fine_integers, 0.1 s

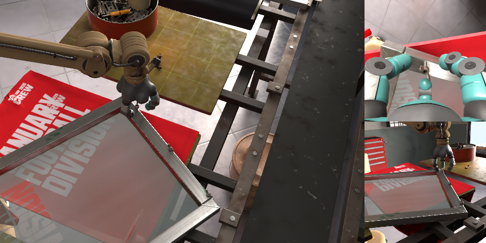R 759 -148 58, 0 0 -100, 9 -100 0, 45, tips 0 -33 120, 29 17 119, -28 16 120. Camera 542 -850 1001, 27 52 -81, 92 -39 6
75864,-14799,5850,-31383,-1349,-27,4484,0,-3259,11992,2883,1664,11940,-2822,1629,11972

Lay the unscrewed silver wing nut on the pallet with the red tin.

75837,-14838,5823,-31382,-1339,-26,4234,0,-2959,11992,2823,1645,11896,-2622,1529,11972
